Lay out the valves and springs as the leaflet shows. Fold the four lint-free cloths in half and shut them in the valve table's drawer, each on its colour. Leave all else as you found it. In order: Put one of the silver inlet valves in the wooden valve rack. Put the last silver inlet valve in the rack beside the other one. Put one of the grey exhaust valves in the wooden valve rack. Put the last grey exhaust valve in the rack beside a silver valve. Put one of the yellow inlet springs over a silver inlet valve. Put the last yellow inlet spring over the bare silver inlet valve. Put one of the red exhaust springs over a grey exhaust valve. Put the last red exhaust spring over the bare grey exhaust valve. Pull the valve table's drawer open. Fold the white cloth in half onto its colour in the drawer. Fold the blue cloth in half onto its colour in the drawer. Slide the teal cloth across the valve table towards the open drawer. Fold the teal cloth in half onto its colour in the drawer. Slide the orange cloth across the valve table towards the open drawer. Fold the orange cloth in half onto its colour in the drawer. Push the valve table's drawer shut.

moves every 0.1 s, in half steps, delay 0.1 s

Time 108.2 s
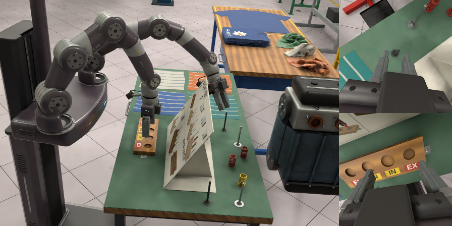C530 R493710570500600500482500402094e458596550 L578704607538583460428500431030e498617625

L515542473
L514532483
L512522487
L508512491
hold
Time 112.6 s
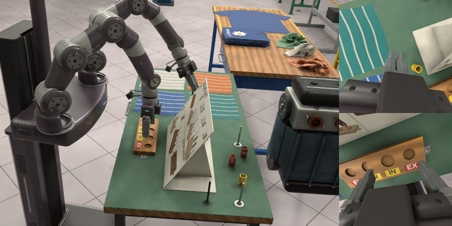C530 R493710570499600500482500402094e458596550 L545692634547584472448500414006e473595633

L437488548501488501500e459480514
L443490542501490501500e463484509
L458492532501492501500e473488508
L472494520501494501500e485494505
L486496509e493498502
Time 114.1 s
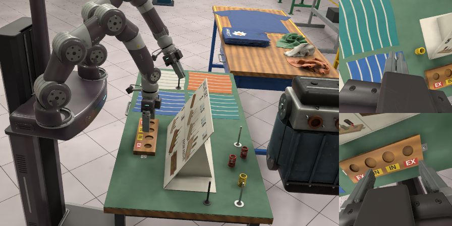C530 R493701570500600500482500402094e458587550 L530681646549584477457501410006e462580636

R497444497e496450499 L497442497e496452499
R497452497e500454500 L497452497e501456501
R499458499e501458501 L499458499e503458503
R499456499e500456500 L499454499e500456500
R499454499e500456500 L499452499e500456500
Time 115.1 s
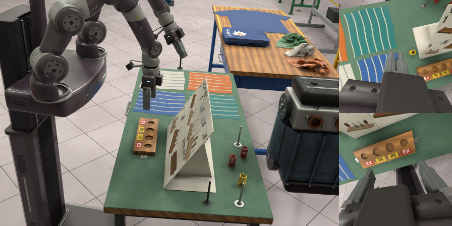C530 R493677570500600500482500402094e457565549 L530656646549584477457501410006e461557636

R499456499e500458500 L497456497e501458501
R497464497e503462503 L497462497e503462503
R497474497e507470504 L497474497e507470504
R499486499 L499486499
hold
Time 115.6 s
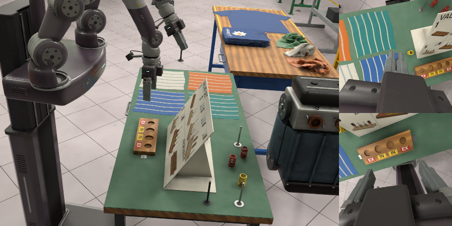C530 R493668570500600500482500402094e458554550 L530647646549584477457500410006e462547637

hold
hold
hold
hold
B500500503
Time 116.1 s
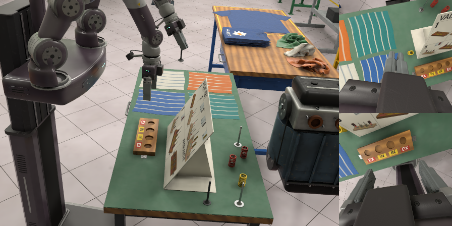C530 R493668570500600500482500402094e458554550 L530647646549584477457501410006e462546637

B501499511
B502497522
B502496532
B502495541
B503494549
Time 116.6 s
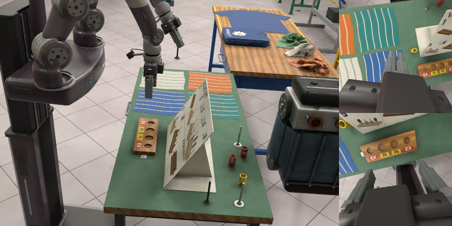C530 R494668576500600500492500400094e461553553 L523647656551584482466501406006e456546640

R496498499 B504493557
B505493564
B505492570
B505492574
B505491577
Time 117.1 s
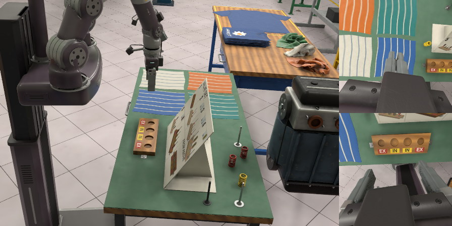C530 R493668592500600500514500401094e465554560 L504647675554584493487500401006e444546645

B506491580
B506491580
B506491579
B505491576
B505491572
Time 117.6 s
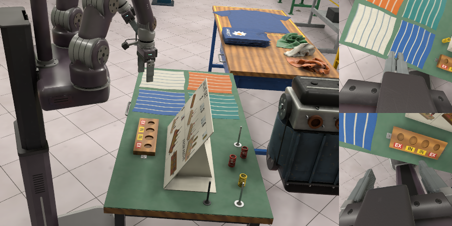C530 R486668611500600500542500409094e468554573 L472647695554584510517500401006e424546648

B505492568
B504493562
B504494554
B503495547
B502496538
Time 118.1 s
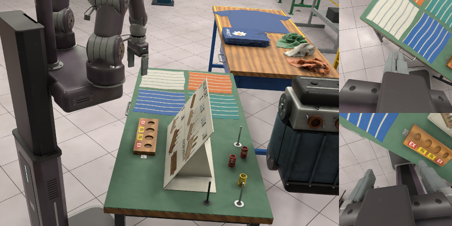C530 R476668625500600500563500422094e468554584 L443647703550584522540500408006e407546646

B502496528
B502498518
hold
L500498497
hold
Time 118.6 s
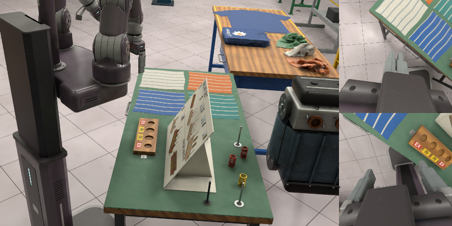C530 R473668629500600500568500427094e468553589 L434647704548584526547501411006e401546644

hold
hold
hold
hold
hold
R509498479500498500460
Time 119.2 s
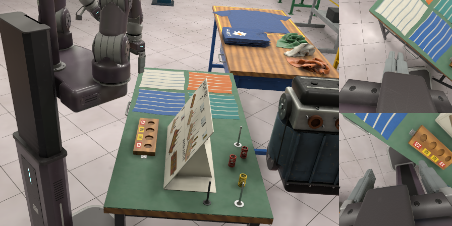C530 R473668629500600500568500427094e468553589 L434647704548584526546501411006e401546644

R522494457500496500460
R533490437500494500460
R538490423500492500471
R544490417500490500500
R546492417499490499500
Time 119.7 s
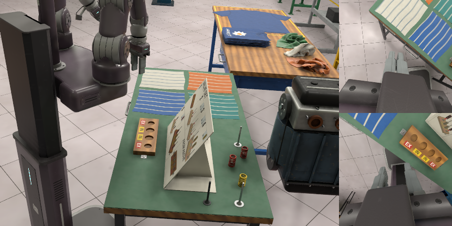C530 R479666617499600500571501430032e471549582 L434647704548584526546500411006e401546644

R549492420499492499500
R551492418499492499500
R551490418499490499500
R548490416499490499500
R546490417499492499500
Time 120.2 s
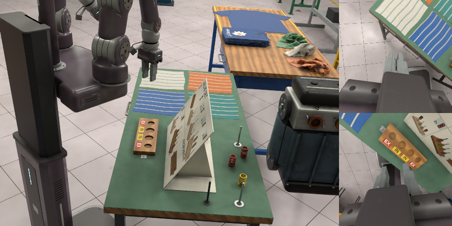C530 R493664596499600501577501437032e479544569 L434647704548584525546500411006e401546644

R546488420499492499500
R545488421499490499500
R544488420497490497500
R545486418497492497500
R546484417499492499500
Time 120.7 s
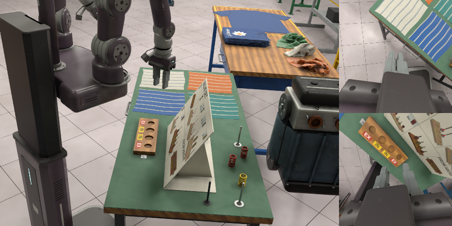C530 R505661574499600501583501444032e483540555 L434647704548584526546500411006e401546644

R548486416499490499500
R545488416496490499500
R544488417496492499500
R542490416496492499500
R542492416497490497500
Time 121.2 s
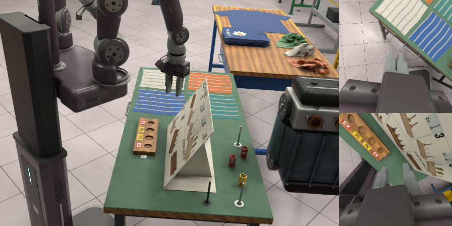C530 R518657550499600501587501451032e487539541 L434647704548584526546500411006e401546644

R544494417497490497500
R548492416497492500500
R551488415497492500500
R553486418497490497500
R555488422496488499500
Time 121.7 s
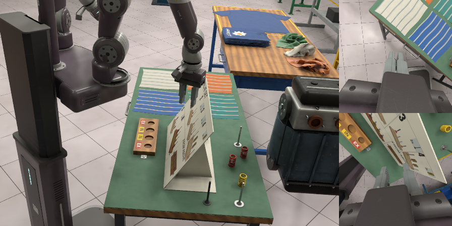C530 R529656530499600501591501458032e492540533 L434647704548584526546501411006e401546644

R558492428497486500500
R564496431499484499500
R566498434499484499500
R568500435497484500500
R569500439497482497500
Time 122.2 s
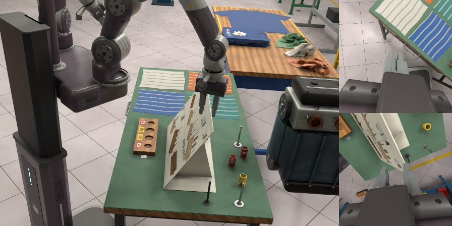C530 R545654511499600501596501471032e501545524 L434647704548584526546501411006e401546644

R570502442497482497500
R570510442499484499500
R570524445499484499500
R565540452499486499500
R560552461499488499500
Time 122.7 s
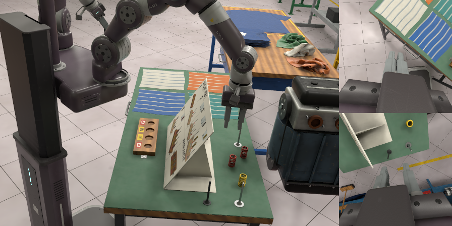C530 R564657496499600500599501487032e514556515 L434647704548584526546501411006e401546644

R550566468500490497500
R539574477498492496500
R524582487497494497500
R511584494
R503580497
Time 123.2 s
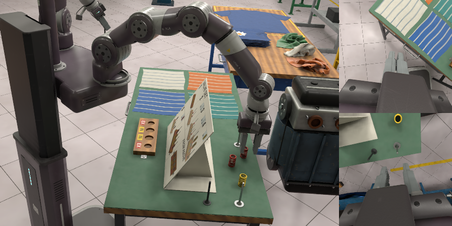C530 R577675488499600500600501495032e526576509 L434647703548584526546501411006e401546644

R499570499
R499554499
R499540499
R499520499
hold
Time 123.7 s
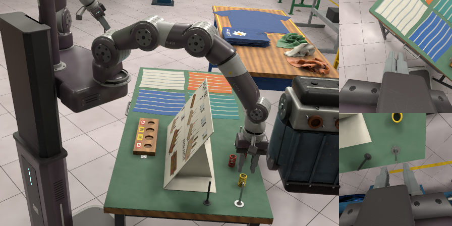C530 R577693487499600500600501496032e530588507 L434647704548584526546501411006e401546644

R497498500
hold
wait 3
R496496499
hold
hold
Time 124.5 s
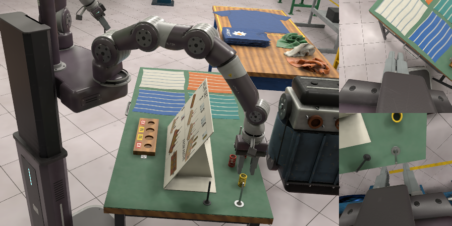C530 R577694487500600499600500496032e530588507 L434647704548584526546501411006e401546644

hold
R497510497
R496524496
R497536494
R500544492501500499500
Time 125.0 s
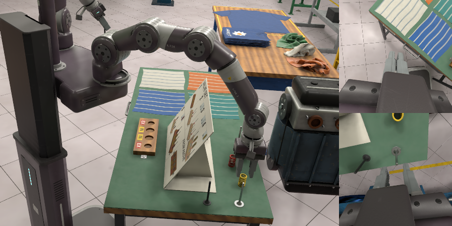C530 R577697487500600500600500496032e531591506 L434647704548584526546501411006e401546644

R497550494
R494550497
R496546502
R497540503
R497530503
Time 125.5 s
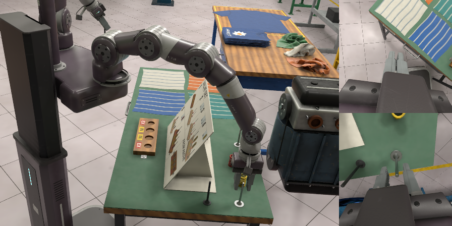C530 R576711486500600500600500496032e532602505 L434647703548584526546501411006e401546644

R497520503
R499508501
hold
hold
R497498500
R497498500500500500492
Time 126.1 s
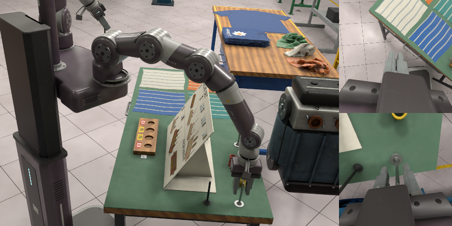C530 R577715486500600500600500496032e533607505 L434647704548584526546501411006e401546644

R500498497
R504498496500500500492
hold
R499498499500500500493
hold
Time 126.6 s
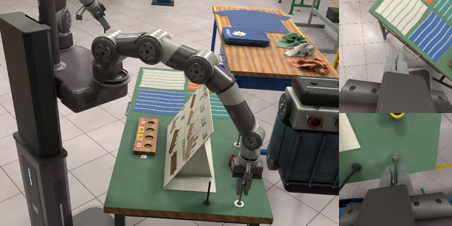C530 R577715486500600500600500496016e533608505 L434647704548584526546501411006e401546644

R497498500500500500497
hold
R497498500500500500497
hold
hold
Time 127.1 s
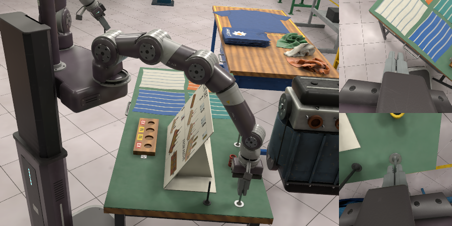C530 R577715485500600500600500496006e533608505 L434647704548584526546501411006e401546644

R499474499
R499450499
R500426500
R499412501
R496406504
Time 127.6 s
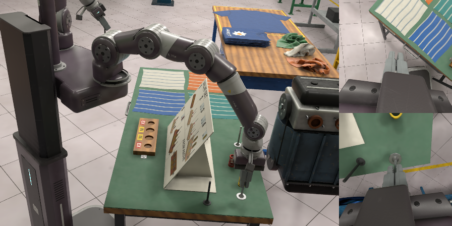C530 R578701485500600500600500496006e531596505 L434647703548584526546501411006e401546644

R493406507
R493406510
R490406513500500500500
R483408517
R476408519
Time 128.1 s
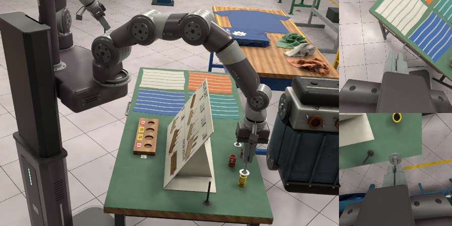C530 R576677488501600499600499496006e525575509 L434647703548584526547501411006e401546644

R472408523
R472410529
R470414532
R467418535
R460426542
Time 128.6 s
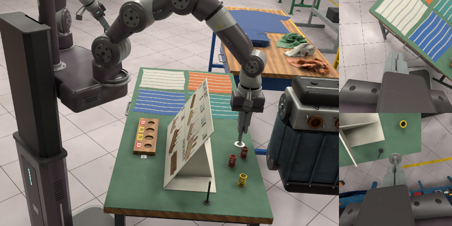C530 R569656495501600499600499496006e517560515 L434647704548584526547501411006e401546644

R451432548
R445442552
R439452555
R435468559
R433482561
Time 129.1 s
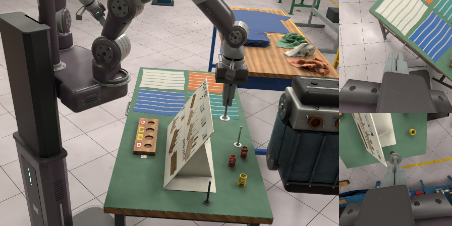C530 R556640509501600499600499496006e502544524 L434647704548584526547501411006e401546644

R433494561
R433500564
R435504562
R436512561
R442530561
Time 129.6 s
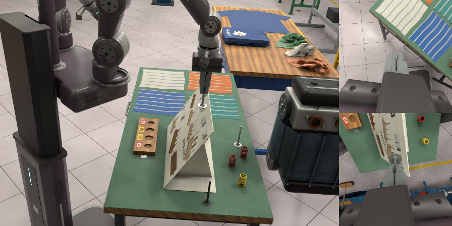C530 R538640526501600499600499496006e487537532 L434647704548584526547501411006e401546644

R449546559e500500517
R455554556e513506518
R454558553e517512519
R453560552e522518521
R452558551e526520525
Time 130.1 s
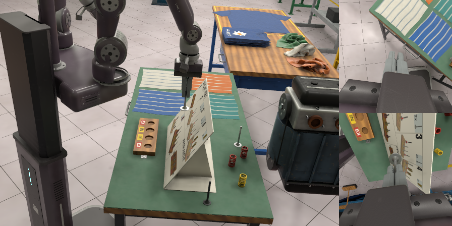C530 R525654542500600499600500496006e487538538 L434647704548584526546501411006e401546644

R450558552e529524533
R450560555
R450560555
R450560555
R450558558e514546561 Le500498500
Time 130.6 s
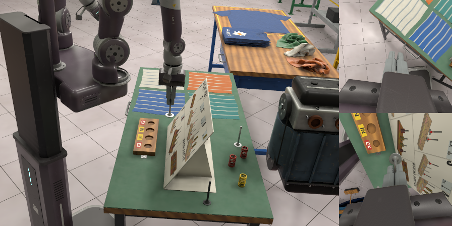C530 R512671556500600499600500496006e495545548 L434647704548584526547501411006e401546644

R452556559
R450556558
R452560551
R454564545
R458568538
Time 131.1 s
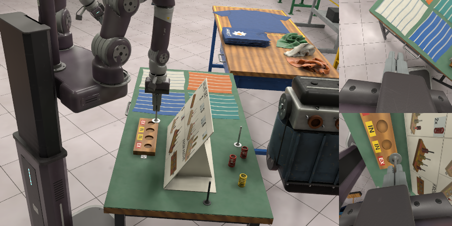C530 R499687572500600499600500496006e498559568 L434647704548584526547501411006e401546644

R472572523
R487570510
R496558502
R497542497
R498520496
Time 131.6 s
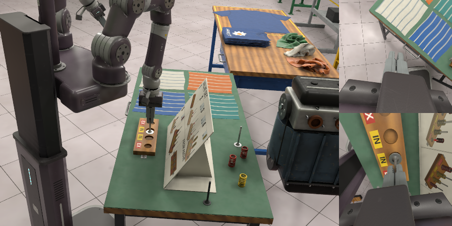C530 R494705576500600499600500496006e499577582 L434647704548584526546501411006e401546644

hold
hold
hold
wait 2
R500500497
hold
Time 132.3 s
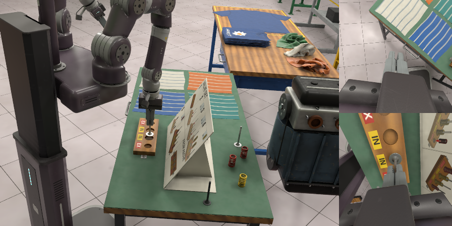C530 R494707576500600500600500496006e499580582 L434647704548584526546501411006e401546644

R500500497
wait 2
R500498497
R500500494
R497502492
R496504490
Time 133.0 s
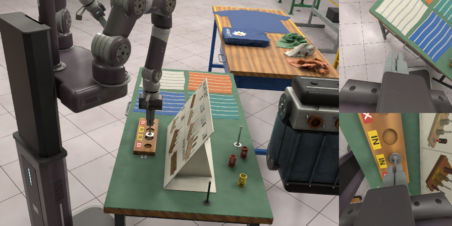C530 R494707576500600500600500496006e500581582 L434647704548584526546501411006e401546644

R497506492
R500508494
R501508496
R501508496
R498508496
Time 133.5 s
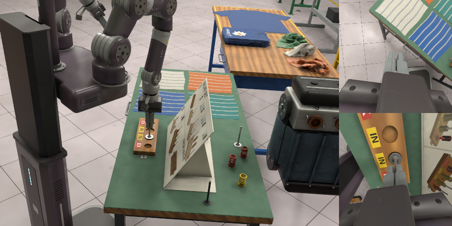C530 R494709575500600500600500496006e501583582 L434647704548584526546501411006e401546644

R498508496
R498506496
R500504497
R500502497
R500502497
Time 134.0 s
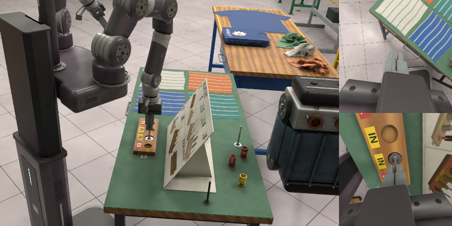C530 R494712574500600500600500496006e502586583 L434647704548584526546501411006e401546644

R500502497
R500502497
R499504499
R500498497
hold
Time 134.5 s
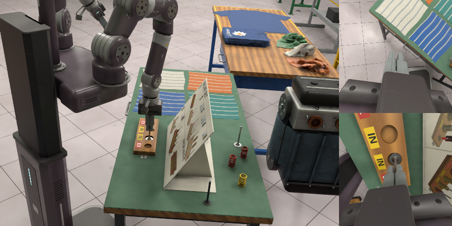C530 R494712574500600500600500496006e502586583 L434647704548584526546501411006e401546644

hold
hold
hold
hold
R499498499
R497500500
